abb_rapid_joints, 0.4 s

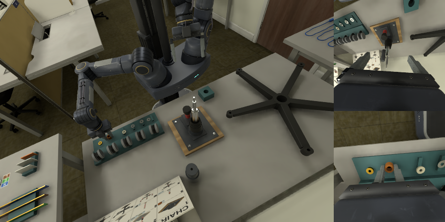R joints 128 76 99 106 -93 88 -8, 153 -580 706, 0 0 -100, 20 98 0, 25. L joints -69 7 -3 116 -31 50 46, 281 -70 1014, 44 -29 -85, 55 83 0, 110. Torso joints 405. Base. Camera 737 -421 1426, -56 22 -80, 57 80 -18
T_ROB_R: MoveAbsJ [127.6,76.5,99.1,106.4,-93.3,87.8,-8.2], vmax, fine, tool0;
T_ROB_R: g_MoveTo 24.8;
T_ROB_L: MoveAbsJ [-68.6,7.3,-2.9,116.3,-31.0,50.4,46.3], vmax, fine, tool0;
T_ROB_L: g_MoveTo 109.7;
Set_torso [405.2];
Set_base [0.0,0.0,0.0];

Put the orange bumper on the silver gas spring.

T_ROB_R: MoveAbsJ [128.4,73.0,102.3,106.7,-89.0,89.7,-8.1], vmax, fine, tool0;
T_ROB_R: g_MoveTo 22.5;
T_ROB_L: g_MoveTo 109.5;
Set_base [0.1,0.0,0.0];
